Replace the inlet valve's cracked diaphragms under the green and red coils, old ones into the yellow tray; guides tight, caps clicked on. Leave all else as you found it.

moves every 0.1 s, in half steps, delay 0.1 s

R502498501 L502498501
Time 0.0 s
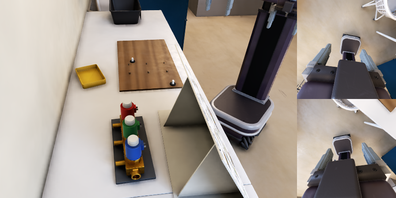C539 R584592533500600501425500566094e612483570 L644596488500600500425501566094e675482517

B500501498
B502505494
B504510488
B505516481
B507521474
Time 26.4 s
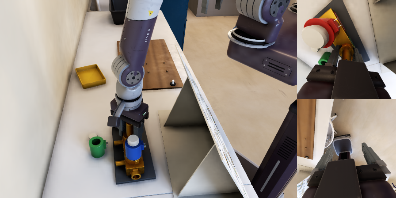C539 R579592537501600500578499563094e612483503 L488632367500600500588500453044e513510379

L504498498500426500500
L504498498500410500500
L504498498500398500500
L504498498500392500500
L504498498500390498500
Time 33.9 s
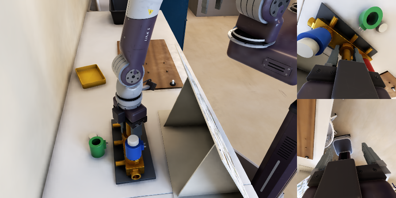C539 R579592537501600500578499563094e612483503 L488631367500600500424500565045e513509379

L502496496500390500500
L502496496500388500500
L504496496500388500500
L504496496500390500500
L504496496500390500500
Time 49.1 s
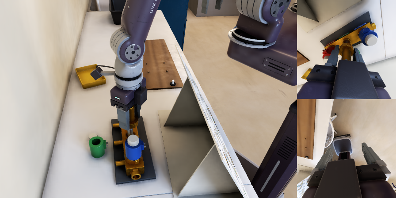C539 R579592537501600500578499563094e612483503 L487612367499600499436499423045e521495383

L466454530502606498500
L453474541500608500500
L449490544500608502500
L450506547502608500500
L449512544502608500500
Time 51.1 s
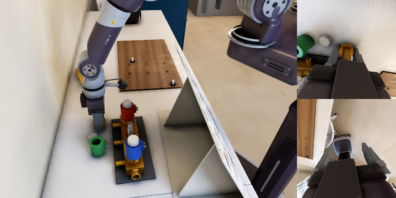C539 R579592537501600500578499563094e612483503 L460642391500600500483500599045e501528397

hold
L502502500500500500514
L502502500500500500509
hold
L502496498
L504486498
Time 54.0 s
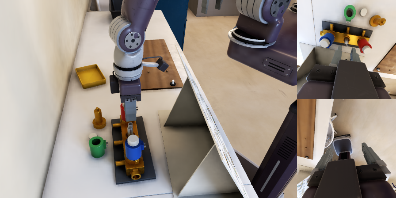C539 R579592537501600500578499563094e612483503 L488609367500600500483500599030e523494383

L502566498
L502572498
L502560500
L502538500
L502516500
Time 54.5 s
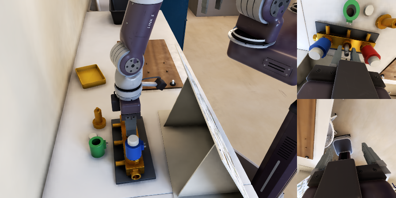C539 R579592537501600500578499563094e612483503 L488626367500600500483500599030e516506380

hold
hold
L502496498500500500481
hold
L502498500
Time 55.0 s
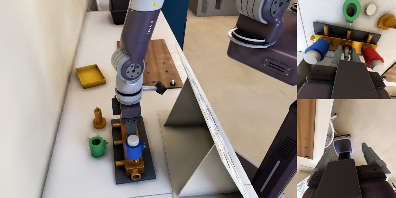C539 R579592537501600500578499563094e612483503 L488627367500600500483500599016e516507380

hold
hold
L502498500500500502493
hold
hold
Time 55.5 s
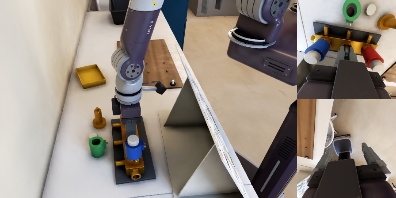C539 R579592537501600500578499563094e612483503 L488627367500600500483500599016e516507380

L502482500
L502464500
L502444500
L502432498
L495438493
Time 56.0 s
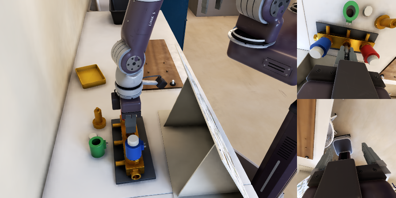C539 R579592537501600500578499563094e612483503 L488619367499600500483500599016e520499382

L486456484
L465478468
L447494452
L434510440
L429524435
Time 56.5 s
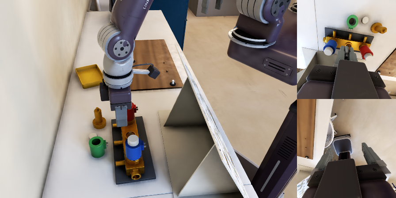C539 R579592537501600500578499563094e612483503 L479612359500600500483500599016e518502378

L434544440
L444564449
L458582461
L473588475
L487578486
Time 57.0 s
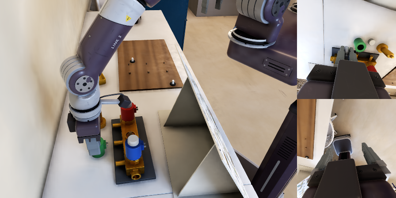C539 R579592537501600500578499563094e612483503 L464628346501600501483500599016e509525371

L496560496
L500538498
L502524500
hold
hold
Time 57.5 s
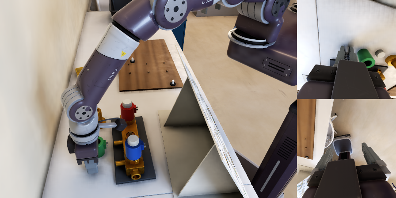C539 R579592537501600500578499563094e612483503 L463640344500600500483500599016e508535370

hold
L502500500500500500515
L502500500500500500514
hold
hold
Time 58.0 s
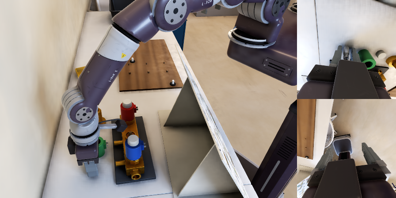C539 R579592537501600500578499563094e612483503 L463640345500600500483500599030e508535370

L504486500
L504468500
L507440505
L513414510
L527402523500500500494
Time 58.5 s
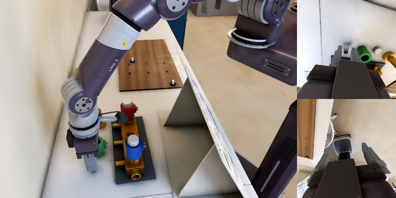C539 R579592537501600500578499563094e612483503 L464629345499600499483501599030e509524371

L548408540
L566424554
L579444566
L581464568
Re500502500 L573480561e525446527
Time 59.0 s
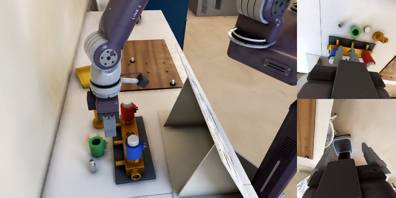C539 R579592537501600500578499563094e612483503 L479612359498600499483501599024e519500380

L557492547
L539496531
L522498517
hold
hold
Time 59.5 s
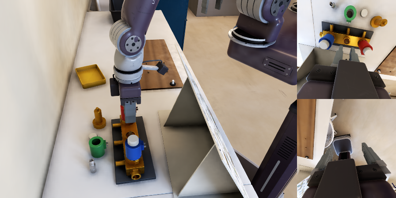C539 R579592537501600500578499563094e612483503 L488611367499600500483500599024e522494383

hold
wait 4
L502518500
L502540500
L502562500
L502570500
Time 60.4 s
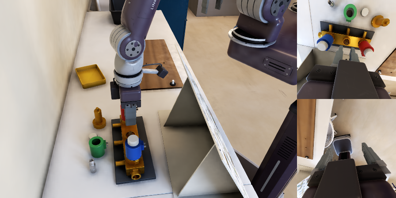C539 R579592537501600500578499563094e612483503 L488619367500600500483500599024e518500381

L502558498500500500500
L504536500
L504516500
hold
hold
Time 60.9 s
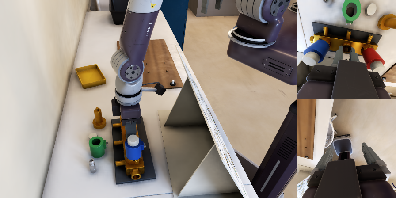C539 R579592537501600500578499563094e612483503 L488628367500600500483500599024e515507380

L502498500500500500483
hold
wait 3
L502498498500500500497
hold
hold
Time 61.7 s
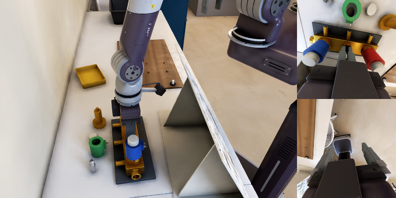C539 R579592537501600500578499563094e612483503 L488629367501600500483500599009e515507380

hold
L502482500
L502462504
L496436514
L491418527
L478414548
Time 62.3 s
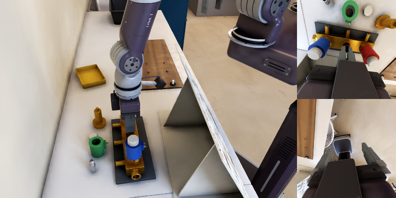C539 R579592537501600500578499563094e612483503 L487619368500600500483500599009e519498384

L468422567502500500500
L458438582502500502500
L453452589504500504500
L451464595503500506500
L450472599505500507500
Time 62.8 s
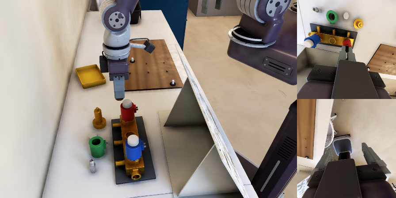C539 R579592537501600500578499563094e612483503 L475602390497600500483499599009e520490398

L450480603505500509500
L448486603507500511500
L446490602507500511500
L446494604507500513500
L446500602507500513500
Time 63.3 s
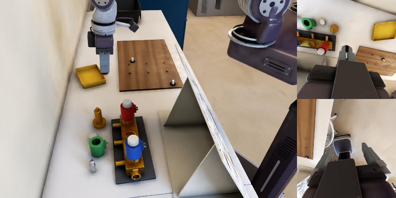C539 R579592537501600500578499563094e612483503 L462599414490599503483495598009e517492411

L446502602507500513500
L448506603507500511500
L448512603507500511500
L448518603507500511500
L450526601505500509500
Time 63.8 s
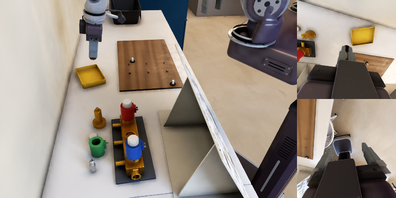C539 R579592537501600500578499563094e612483503 L448601440481598508484489598009e511501425

L452536597503500506500
L453548591503500506500
L460566580
L468580565
L479582544
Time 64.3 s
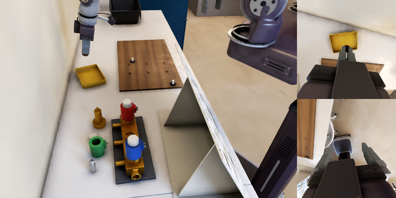C539 R579592537501600500578499563094e612483503 L436614463478597509484487598009e504525437

L489574525
L497552510
L502532504
L504514500
hold
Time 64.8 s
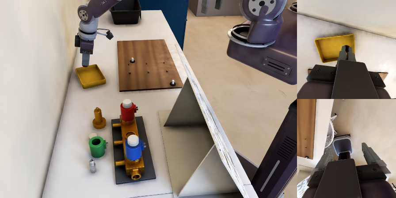C539 R579592537501600500578499563094e612483503 L434629468477597510484487598009e503538439

hold
hold
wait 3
L510508497
L517522496
L515532496
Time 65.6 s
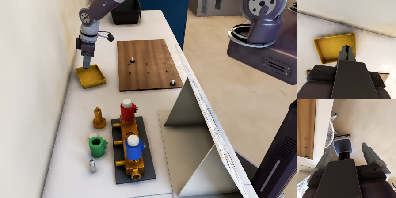C539 R579592537501600500578499563094e612483503 L435632467477597510484486598009e503538439

L508536497
L506530499
L504518500
L502506500
hold
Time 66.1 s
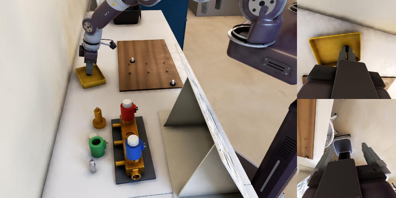C539 R579592537501600500578499563094e612483503 L436638467477597510484486598009e503544439

hold
L502498498500502500500
hold
hold
L502498500500500500515
hold
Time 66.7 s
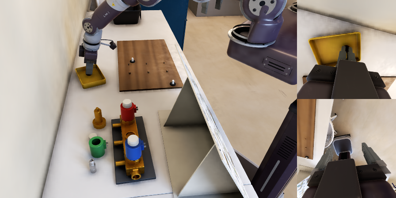C539 R579592537501600500578499563094e612483503 L436638467477597510485486598010e503544439

L502498500
hold
L504494498
L504478498
L504460498
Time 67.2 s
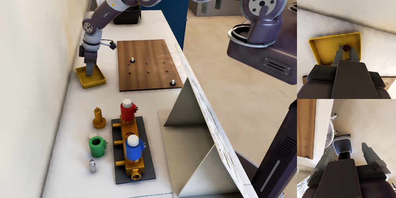C539 R579592537501600500578499563094e612483503 L436636467477597510485486598024e503542439

L514446498
L531442494
L560448489
L589460482498498498500
L607472478497498494500
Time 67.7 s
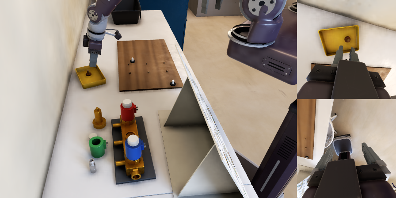C539 R579592537501600500578499563094e612483503 L446625465476597510485486598024e507521438

L613482477497500492500
L615490477495500489500
L615494477493500487500
L615496477494500485500
L617498477494500483500
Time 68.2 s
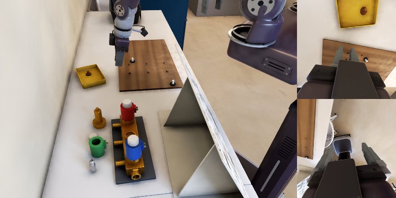C539 R579592537501600500578499563094e612483503 L475622460484599507484491598024e517506439

L617498477492500483500
L615500477492500485500
L615502477494500485500
L615506477495500487500
L613510477497500490500
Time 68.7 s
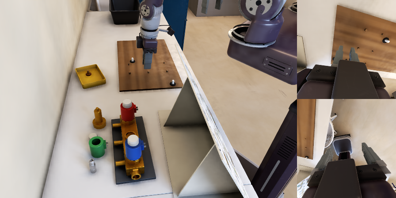C539 R579592537501600500578499563094e612483503 L505623455496600501483498599024e526499441

L609514477497500492500
L593518481
L574524484
L546524489
Re500502500 L521518494e496518516
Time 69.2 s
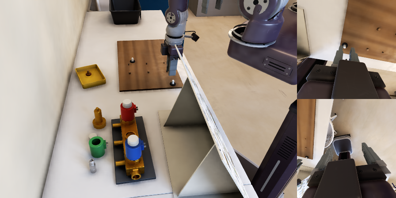C539 R579592537501600500578499563094e612483503 L526629450500600500483500599024e532501445

L506508499
hold
L502500498
hold
hold
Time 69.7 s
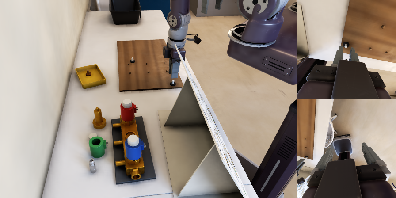C539 R579592537501600500578499563094e612483503 L527630450500600500483500599024e531502446

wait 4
L500498498
hold
hold
hold
L504518498
L504538498
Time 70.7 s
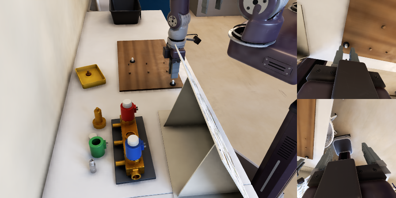C539 R579592537501600500578499563094e612483503 L527631450500600500483500599024e530504447

L504540498
L502530500
L502516500
L502504498
hold
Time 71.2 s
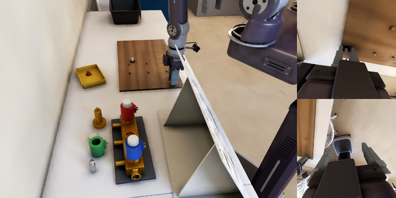C539 R579592537501600500578499563094e612483503 L527638450500600500483500599024e528510449

hold
hold
L500500500498500500484
hold
L502498498
L502498498
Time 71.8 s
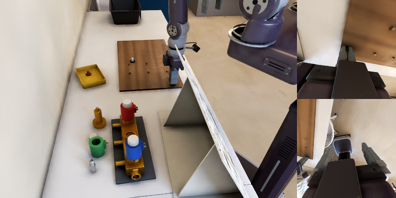C539 R579592537501600500578499563094e612483503 L527638450500600499483501599009e528510449

hold
L500498500502500500497
hold
hold
hold
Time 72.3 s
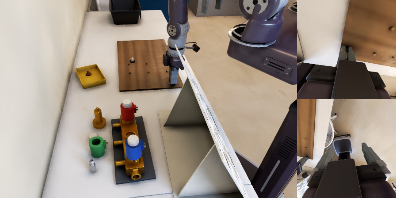C539 R579592537501600500578499563094e612483503 L527638450500600500483500599009e528510449

L502480498
L502458498
L502430498
L502408496
L499394492
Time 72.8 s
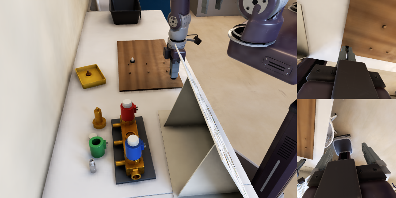C539 R579592537501600500578499563094e612483503 L527625450500600500483500599009e533498444

L493390487
L486394480
L479398469
L467410454
L457424441
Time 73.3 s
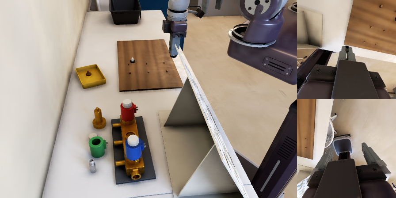C539 R579592537501600500578500563094e612483503 L522598443499600501483499599009e546476427

L446450427
L437472416
L436488410
L438494406
L445498403
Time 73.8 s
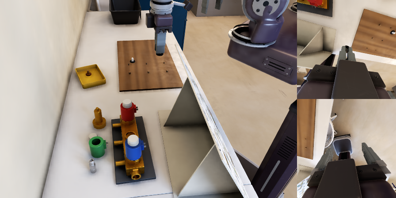C539 R579592537501600500578500563094e612483503 L506591422501600501483499599009e542474414

L447500399
L454500396498500502500
L460498395
L466498393
L468502392
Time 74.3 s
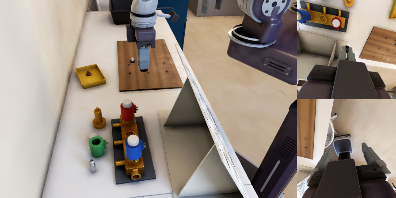C539 R579592537501600500578500563094e612483503 L495591395500600501483499599009e535477401

L472514394
L478532399
L482556411
L486578428
L492594449
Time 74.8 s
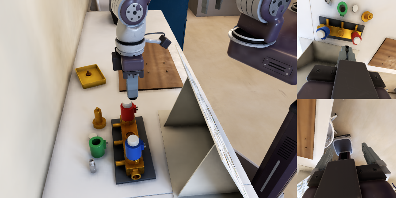C539 R579592537501600500578499563094e612483503 L489602372501600501483499599009e526487387

L494600467
L498592482
L501578490
L502552496
L504530498
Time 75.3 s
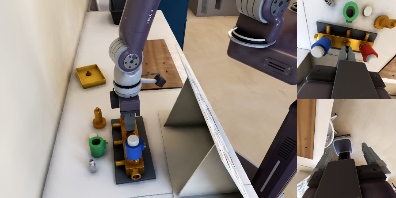C539 R579592537501600500578499563094e612483503 L487624367501600500483500599009e516504380

L502512500
hold
hold
L502498498
hold
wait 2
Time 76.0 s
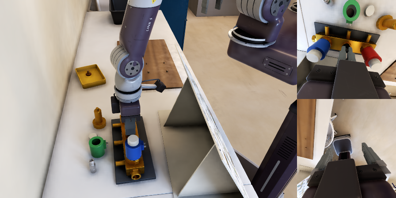C539 R579592537501600500578499563094e612483503 L487626367500600500483500599009e516505380

hold
L502500500
L502504500
L502508500
L504508500
L504510500
L502508500
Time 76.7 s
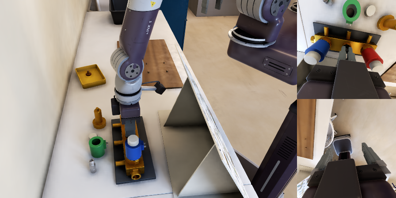C539 R579592537501600500578499563094e612483503 L487628367500600500483500599009e515507380

L502504500
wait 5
L504498500
hold
hold
L502498498500500500515
hold
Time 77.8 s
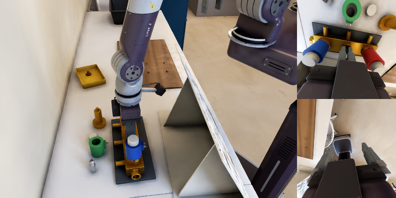C539 R579592537501600500578499563094e612483503 L488629367500600500483500599009e515507379

hold
hold
hold
L502486500
L502472500
L489460489
